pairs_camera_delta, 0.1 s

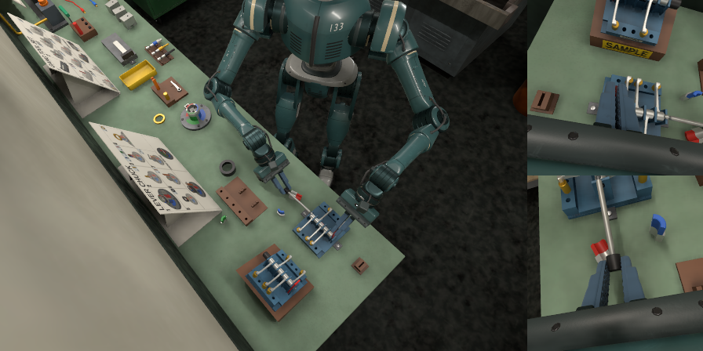R 73 45 1107, 49 76 42, -75 62 -24, 17. L 219 165 957, -53 75 39, -66 -65 37, 3. Base. Camera 1062, -7 -44 -90

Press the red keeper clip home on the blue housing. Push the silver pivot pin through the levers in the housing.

R: position x=+1 y=+1 z=-1 rotation rx=+0.0 ry=-0.1 rz=+0.0 grip=-16 | L: position x=+0 y=+0 z=+0 grip=-3 | base forward=+0 left=+0 turn_left=+0.0
